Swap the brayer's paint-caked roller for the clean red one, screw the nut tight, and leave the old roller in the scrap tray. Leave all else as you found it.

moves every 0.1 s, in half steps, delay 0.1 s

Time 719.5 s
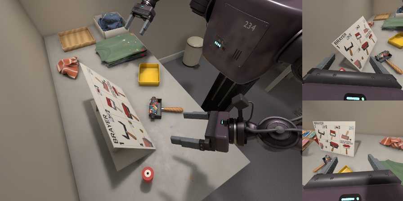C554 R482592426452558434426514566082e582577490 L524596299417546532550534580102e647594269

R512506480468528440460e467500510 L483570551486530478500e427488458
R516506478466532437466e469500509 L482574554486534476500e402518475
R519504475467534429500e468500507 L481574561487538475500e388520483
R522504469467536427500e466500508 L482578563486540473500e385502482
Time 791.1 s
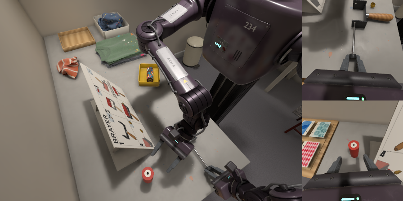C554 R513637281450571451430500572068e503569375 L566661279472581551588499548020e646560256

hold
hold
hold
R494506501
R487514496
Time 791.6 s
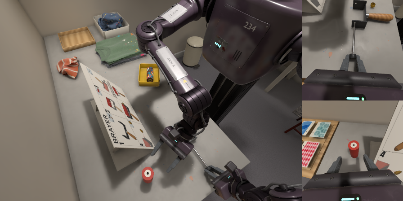C554 R513638281449570450430500571068e503569375 L566661279472581551588499548020e646560256

R477526489
R470536481
R466540477
R469538473
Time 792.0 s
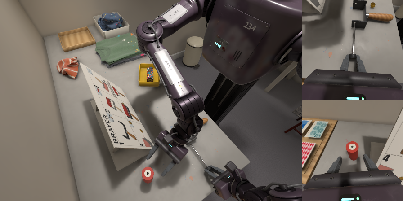C554 R508643278449570450430500572068e503569374 L566661279472581551588499548020e646560256

R472532476
R477524480
R487514488
R496506496
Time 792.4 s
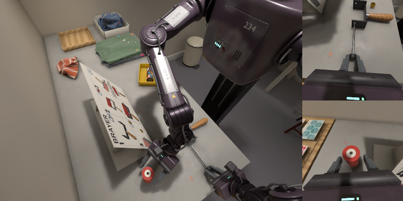C554 R501651272449570450430500572068e506571372 L566661279472581551588499548020e646560256

R498500501500500500500
hold
hold
R501498502500500500460
R501498502500500500460
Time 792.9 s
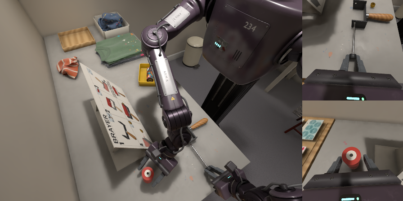C554 R501652271449571450430500571068e507571371 L566661279472581551588499548020e646560256

R501498502500500500460
R502498504500500500460
R502498504500500500460
R502500504500500500490
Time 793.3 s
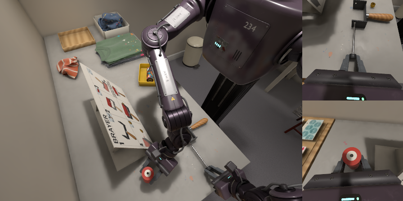C554 R501652271449571451430500572043e507571371 L566661279472581551588499548020e646560256

R502500504500500500490
R502500504500500500490
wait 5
R502490504
R503480505499500498500
R507466510493504490500
R514458520486510480500e473490527
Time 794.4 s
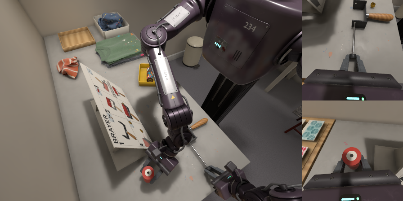C554 R501650271450571450430501572043e506570372 L566661279472581551588499548020e646560256

R527458536477520464500e460502549
R540464547470528450500e456522569
R547474557469532439500e459538583
R552480559468536431500e468552592
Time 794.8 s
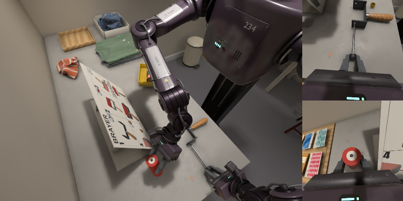C554 R509641281467575443454540579043e496574388 L566661279472581551588500548020e646560256

R553486561470538428500e480556593
R554490562476538425500e491556592
R557494563482538424500e500556589
R557498563488538423500e508552586
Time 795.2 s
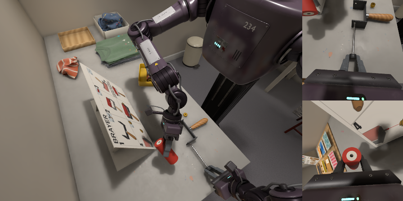C554 R521639294491575435508566575043e493586409 L566661279472581551588499548020e646560256

R557502563492536421500
R555504564495536420500
R555508564502534420500
R554514562506532423500
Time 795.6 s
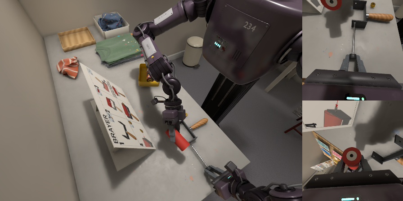C554 R531639306514571432558550564043e496594423 L566661279472581551588499548020e646560256

R549520558509530428500
R543524550510524436500
R531526538509516455500
R519528524506510472500
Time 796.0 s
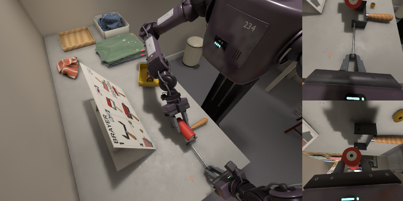C554 R542645318536563431586506550043e504601440 L566661279472581551588499548020e646560256

R509522513503504487500
R503516505500500496500
hold
hold
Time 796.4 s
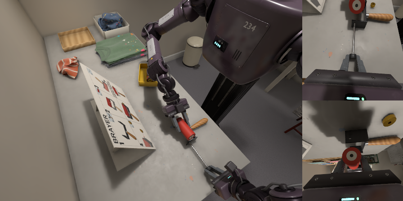C554 R543649320539562431587500549043e505602442 L566661279472581551588499548020e646560256

hold
R502506504e496498497
R502512504e499498498
R500514504e503502501
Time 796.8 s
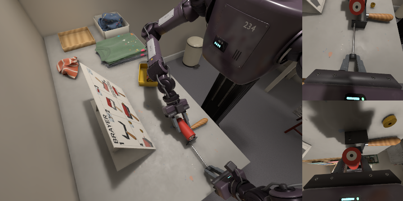C554 R543650320539562431587500549043e505602442 L566661279472581551588499548020e646560256

R500514504501500502500e503504501
R500512504504502504500e499502494
R500508504507502505500
R501508502510500506500
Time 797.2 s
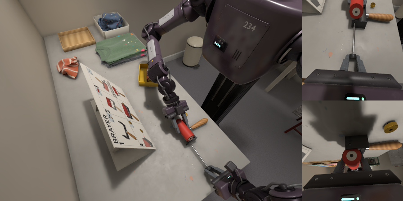C554 R543653320537565433588500548043e505602441 L566661279472581551588499548020e646560256

R501510502513500507500
R501512502510500506500
R501518502
R501520502
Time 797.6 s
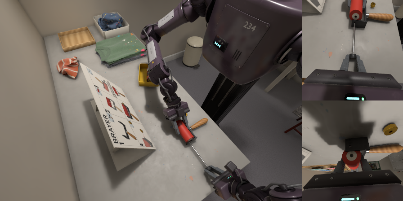C554 R543657320534571438587501548043e505603437 L566661279472581551588499548020e646560256

R501520502500500500500
R501516502
R501514502
hold
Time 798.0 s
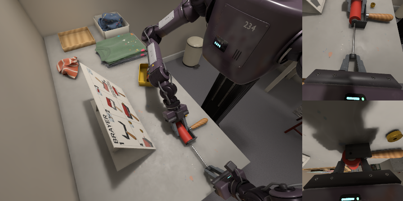C554 R543660320534571438587500548043e505604437 L566661279472581551588499548020e646560256

hold
hold
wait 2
L498498505
L496498511
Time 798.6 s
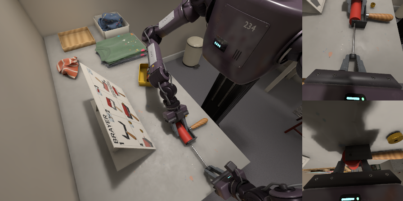C554 R543661320534571438587500548043e506604437 L566661279472581551588499548020e646560256

L494498514501500502500
L490498521
L484498535
L476498546
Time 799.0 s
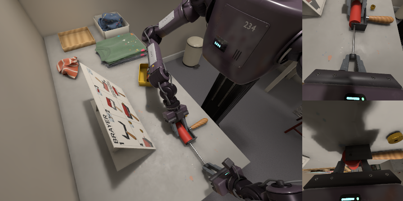C554 R543661320534571438587500548043e506604437 L564661283472581552588500548020e645560256

L472498552
L472498555
L473498554
L473496549
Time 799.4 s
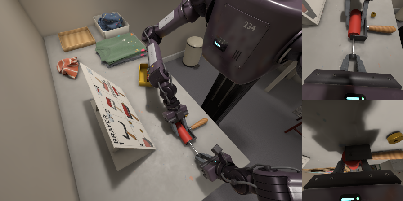C554 R543661320534571438587500548043e506604437 L557661296472581552588500548020e641566255

L480498537
L489498523
L497498513
L500498504
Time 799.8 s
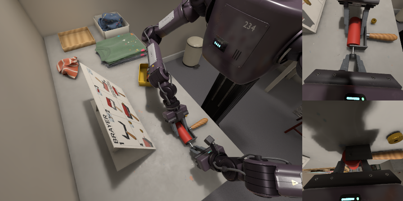C554 R543661320534571438587500548043e506604437 L554660301472581552588500548020e639568254

hold
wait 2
R501498502500498500500 L501498502498498501500
L500498504
L497498508
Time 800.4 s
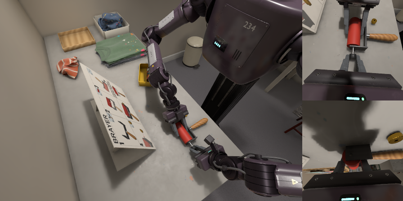C554 R543661320534571438587500549043e505604436 L554660301471581551587500549020e639568254

L495498512
L493498513
L495498512
L495498512e489500496
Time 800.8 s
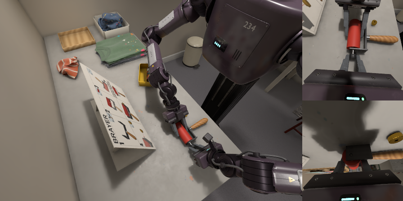C554 R543661320534571438587500549043e505604436 L552660303471581551587500549020e638569254

L496498513
L495498512
L496498513
L495498512
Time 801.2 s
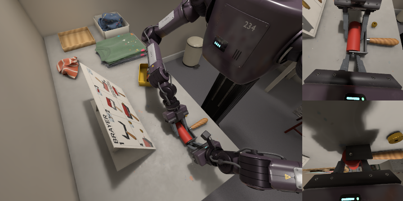C554 R543661320534571438587500549043e505604436 L551660305471581551587500549020e636569254

L497498508
L498498505
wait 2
R501500502500500500514 L500498504500498500540
R501500502500500500511 L500498504500498500540
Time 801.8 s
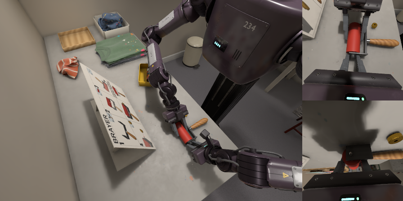C554 R543661320535571438587500549043e505604437 L551660306471581551587500549020e636570254

L498498505500500500540
L498498505500500500540
L499498503501500502540
L503500501500500500540
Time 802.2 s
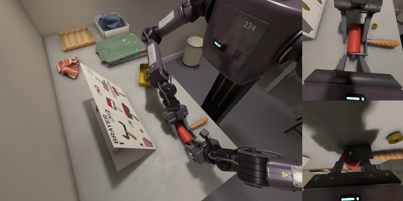C554 R543661320535571438587500549054e505604437 L551660306471581551587500549044e635570254

R501498502 L503500501500500500530
hold
hold
hold
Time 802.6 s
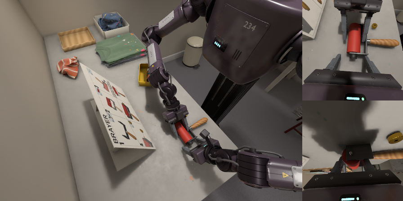C554 R543661320535571439587500549054e505604436 L551660306471581551587500549082e636570254

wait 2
R501496502
R501486502 L503498501
R502470504499498503500 L504498500
R501454506498494505500 L509500500497500499500
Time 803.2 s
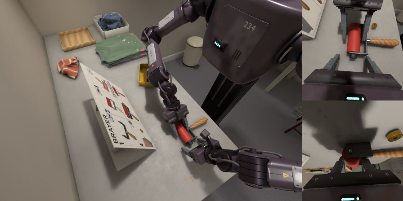C554 R543659320534571439587500549054e505604436 L551660306471581551587500549082e636570254

R502444508497486513482 L513500500
R505442513496472527500 L515500504
R507450519494456541500 L513500507
R510458524494442550500 L504500512
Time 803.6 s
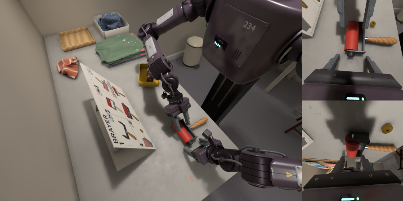C554 R544646322532576443573519566037e499597433 L554661306472582550587500549082e638568254

R510466529494432555500 L497500517
R510472529494428555500e467452452 L489500523
R510478529496426554500 L488500524
R510484529498426550500 L490498521
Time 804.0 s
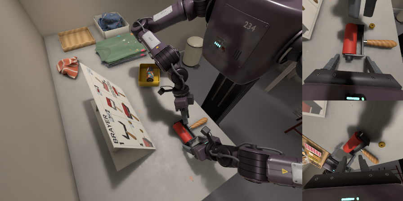C554 R546640328526586455516542589036e492588423 L552661310472582550587500549082e636571254

R510490529498424546500e476438447 L496498513
R510494529499422543500e474416444 L499498507
R508500529503420541500e480418443
R508508529506418538500e492422439
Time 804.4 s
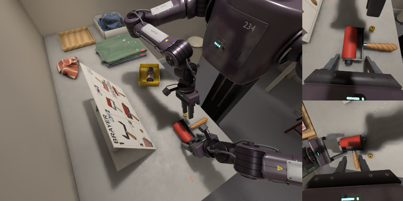C554 R548639334518593469449536578036e487572411 L551661312472582550587500549082e635572254

R508512529506418535500e500436442
R508518529507416532500e504436442
R509524531509416527500e515446441
R508530529512416523500
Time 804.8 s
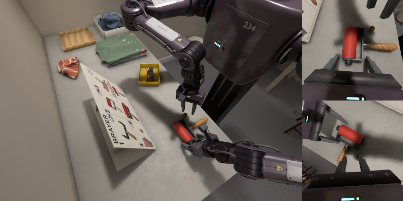C554 R549642339510598481409517538036e488561401 L551661312472582550587500549082e635572254

R508534529514416522500
R508538529513418518500
R505536524513428513500
R505526518509448509500
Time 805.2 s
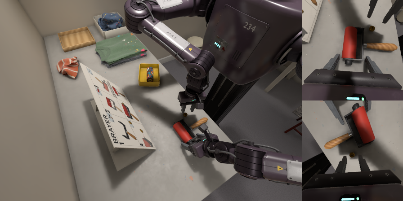C554 R551652346502600497404501472036e493557387 L551661312472582550587500549082e635572254

R504514512505470506500
R502506508504486503500
hold
hold
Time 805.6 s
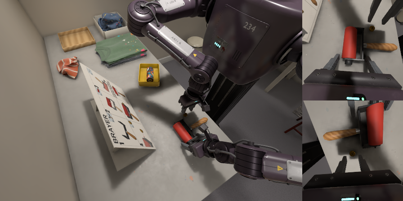C554 R551654347499600500409499458036e495557384 L551661312472582550587500549082e635572254

R501506502 L500500504
R504514503499502498500 L498500505
R504526503 L497500508
R502534504 L495500512
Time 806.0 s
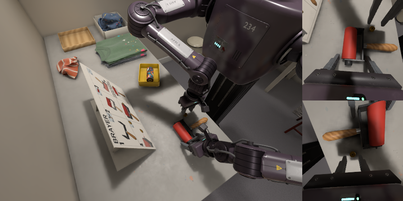C554 R552657347500600500409500459036e495559384 L551661312472582550587500549082e634572254

R502534504 L494502514
R499530503 L496502513
R501518502 L498500510
R501508502 L499500507
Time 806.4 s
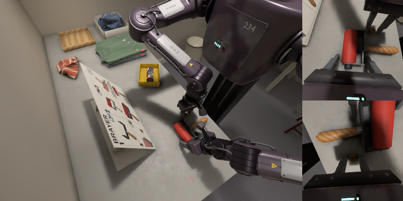C554 R552663347500600500409500459036e496563383 L550662315472582550587500549082e633574254

hold
R502500504
R502500504498500501464 L501498502500500500460
L501498502500500500460
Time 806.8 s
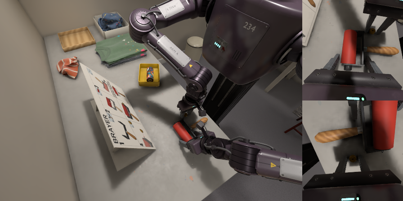C554 R552664347500600500409500459036e496563383 L550662315472582550587500549082e632574254

L499498503500498500460
hold
L502498504500500500460
L502498504500502500460
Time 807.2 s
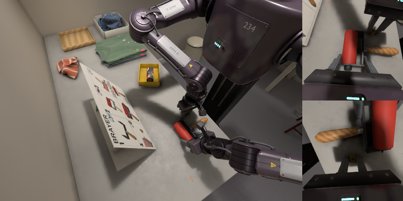C554 R552664347500600500409500459021e496563383 L550662315471582550587500550065e633574254

L501498502500500500460
L501498502500500500460
hold
hold
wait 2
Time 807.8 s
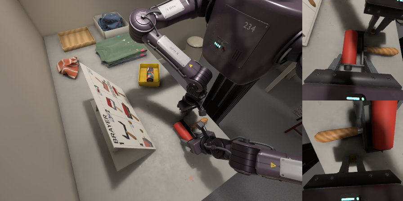C554 R552664348500600500409500459021e496563383 L550662315472582550587500549065e632574254

hold
hold
hold
hold
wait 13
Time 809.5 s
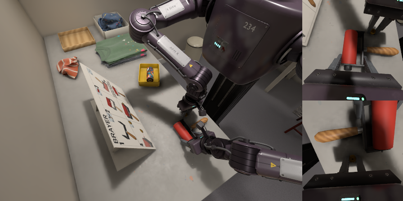C554 R552664347500600500409500459021e496563383 L550662315472582550587500549065e632574254

hold
hold
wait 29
R501488502 L501494502
R499476503497500499500 L501488502
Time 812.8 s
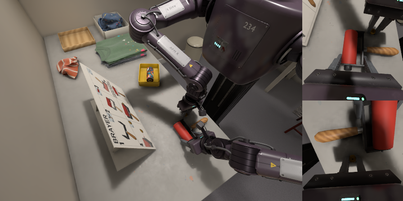C554 R552664348500600500409500459021e496563383 L550662315472582550587500549065e633574254

R499462507490494494500 L499478503503500501500
R497452513479486490500 L500472504506500504500
R491448518468478485500 L498472505510500506500
R488446520457472481500 L498472505516500510500
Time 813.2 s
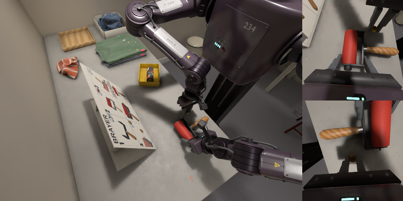C554 R551656348504600492411500454021e491559391 L550658315471580552587500549065e634573254

R483446511451472482500 L496474504520500512500
R479446502449472483500 L497478504522500513500
R469444491446472487500e522498690 L499480503524500512500
R461440481443472489500 L499480503524500512500
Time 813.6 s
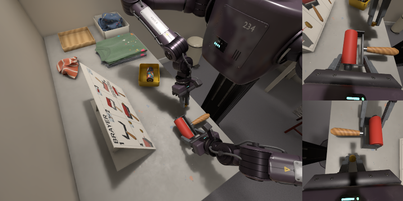C554 R547643350524587457424489436021e486556439 L549652316464568564587500549065e639569254

R453440470442474491500 L499478503525502514500
R448442464441478494500 L498478501523500515500
R453454461449482497500 L496480502522500512500
R464468460462486499500 L498484501519500511500
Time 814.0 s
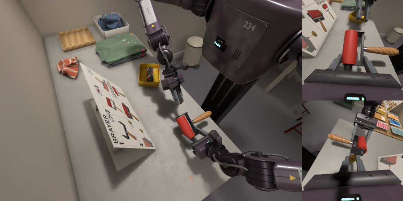C554 R537632344537564433434467433021e494557458 L548648316459553574587500549065e641568255

R486488462477492498500 L499488503513500509500
R505506470 L501492502509500504500
R512510480
R510508488498500501500 L501496502503500501500
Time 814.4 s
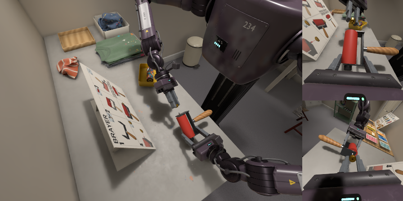C554 R534629336542550424438455436021e493561455 L548646316456543579587500549065e641568255

R504504496
hold
hold
hold
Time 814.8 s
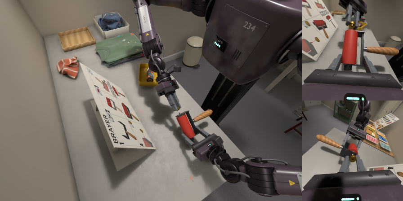C554 R534630334542549424438455436021e492561454 L548646316456542579587500549065e641569255

hold
hold
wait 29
R503500501496496506500
R502502499493492513500
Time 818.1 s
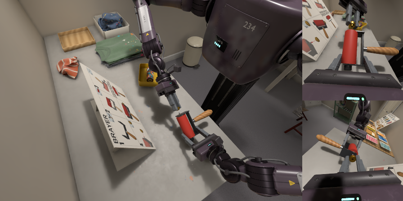C554 R534630334542549424439453436021e492561454 L548646316456542579587500549065e641569255

R502504499489488519500e494492488
R504504498488484524500
R503502496487484527500
R503502496488484524500
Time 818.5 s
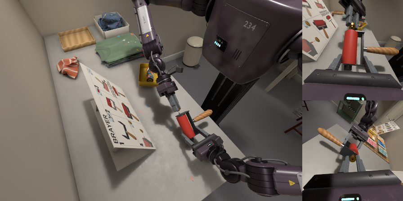C554 R535631333542550424453440435021e491560452 L548646316456542579587500549065e641568255

R503502496488486522500e490484480
R504504496490490516500e482460460
R504506494496494509500
R504506491e490488471
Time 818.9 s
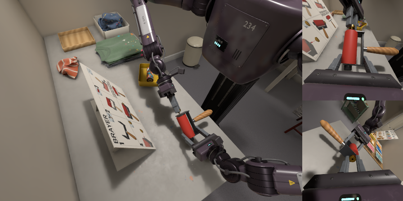C554 R535632332542550424469430436021e488555446 L548646316456542579587500549065e641568255

R506504495
R504502498
L504496503
hold
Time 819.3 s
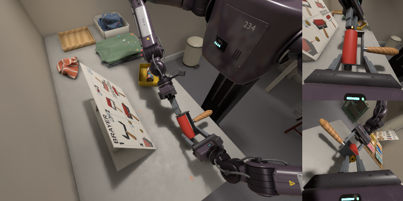C554 R536632331542550424469430436021e488555443 L548646316456543579587500549065e641568255

hold
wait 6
R503500501517520471500
R503500501533540441500
R503500501541550426500
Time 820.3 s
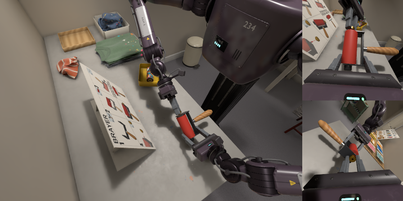C554 R536632331542550424453441434021e488557445 L548646316456543579587499549065e641568255

R500500500544556419500e508532521
R500500500546556418500
R500500500546556418500
R500500500545558417500
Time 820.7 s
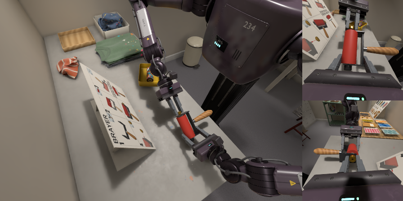C554 R536633331543550425412505453021e490562448 L548646316456543579587500549065e641568255

R500500500547558416500
R500500500548556418500
R500500500546556418500e504514503
R500502500546558418500
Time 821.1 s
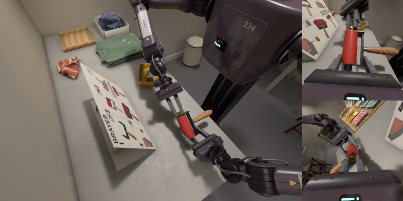C554 R536632331543550425427568503021e491566451 L548646316456543579587499549065e641568255

R498502501548558418500
R498500501548556418500
R498502501548556418500e503510501
R500502500548558418500
